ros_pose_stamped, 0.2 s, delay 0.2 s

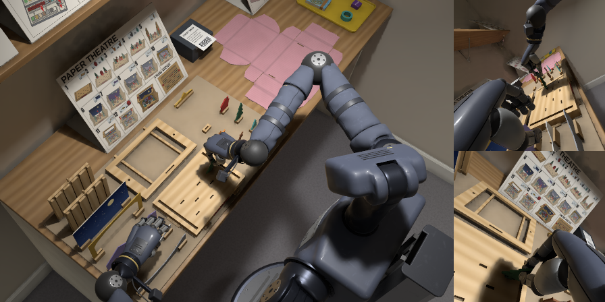R 490 -69 929, 13 -3 -99, 99 -9 13, 0, tips 15 36 124, 17 51 125, 6 45 64, -10 42 57, -22 41 52. L 447 218 947, 10 -53 -84, -17 83 -54, 31, tips 15 -24 124, 21 -70 126, 4 -70 126, -12 -71 122, -27 -72 109. Base. Camera 83 539 2194, 27 -45 -85, -80 -60 7
right_pose: {position: {x: 0.4899, y: -0.0687, z: 0.9291}, orientation: {x: 0.736, y: 0.674, z: 0.036, w: 0.054}}
right_gripper: {position: 0.0000}
right_thumb: {thumb_x: 0.0153, thumb_y: 0.0364, thumb_z: 0.1245}
right_index: {index_x: 0.0167, index_y: 0.0508, index_z: 0.1253}
right_middle: {middle_x: 0.0062, middle_y: 0.0451, middle_z: 0.0640}
right_ring: {ring_x: -0.0105, ring_y: 0.0422, ring_z: 0.0574}
right_little: {little_x: -0.0217, little_y: 0.0408, little_z: 0.0523}
left_pose: {position: {x: 0.4470, y: 0.2184, z: 0.9474}, orientation: {x: -0.095, y: 0.956, z: -0.278, w: 0.025}}
left_gripper: {position: 0.0309}
left_thumb: {thumb_x: 0.0148, thumb_y: -0.0242, thumb_z: 0.1244}
left_index: {index_x: 0.0210, index_y: -0.0701, index_z: 0.1259}
left_middle: {middle_x: 0.0041, middle_y: -0.0701, middle_z: 0.1256}
left_ring: {ring_x: -0.0124, ring_y: -0.0708, ring_z: 0.1217}
left_little: {little_x: -0.0275, little_y: -0.0724, little_z: 0.1090}
base: {forward: 0.0000, left: 0.0000, turn_left: 0.000}

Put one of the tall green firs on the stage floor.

right_pose: {position: {x: 0.4957, y: -0.0711, z: 0.9244}, orientation: {x: 0.737, y: 0.674, z: 0.031, w: 0.038}}
right_thumb: {thumb_x: 0.0160, thumb_y: 0.0453, thumb_z: 0.1221}
right_index: {index_x: 0.0168, index_y: 0.0485, index_z: 0.1242}
right_middle: {middle_x: 0.0062, middle_y: 0.0451, middle_z: 0.0639}
right_ring: {ring_x: -0.0106, ring_y: 0.0424, ring_z: 0.0572}
right_little: {little_x: -0.0214, little_y: 0.0408, little_z: 0.0523}
left_pose: {position: {x: 0.4470, y: 0.2180, z: 0.9474}, orientation: {x: -0.095, y: 0.956, z: -0.278, w: 0.025}}
left_gripper: {position: 0.0311}
left_thumb: {thumb_x: 0.0148, thumb_y: -0.0239, thumb_z: 0.1245}
left_index: {index_x: 0.0210, index_y: -0.0701, index_z: 0.1260}
left_middle: {middle_x: 0.0041, middle_y: -0.0703, middle_z: 0.1257}
left_little: {little_x: -0.0274, little_y: -0.0723, little_z: 0.1090}
base: {forward: 0.0001, left: 0.0000, turn_left: 0.000}
